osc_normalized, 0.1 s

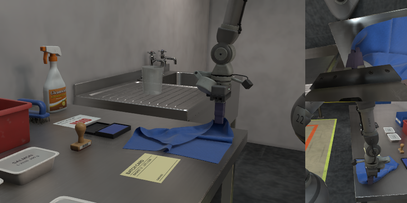R 355 -189 43, 0 0 -100, 69 72 0, 2. Camera 904 722 340, -31 -92 -22, -95 32 1

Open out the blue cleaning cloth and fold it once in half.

[-0.034, -0.018, -0.042, 0.000, 0.000, 0.000, 1.00]
